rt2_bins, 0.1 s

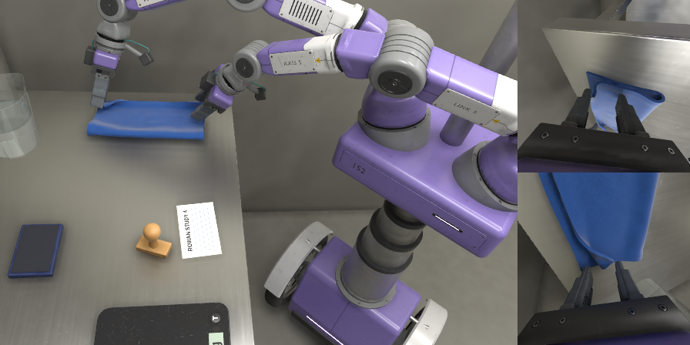R 385 -706 39, 43 3 -90, 65 69 33, 40. L 234 -518 40, 13 -56 -82, 82 53 -23, 44. Camera 843 63 762, -56 -35 -75, -63 77 11

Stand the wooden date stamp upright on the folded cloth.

0 127 128 133 128 128 128 109 128 128 133 128 128 128 113
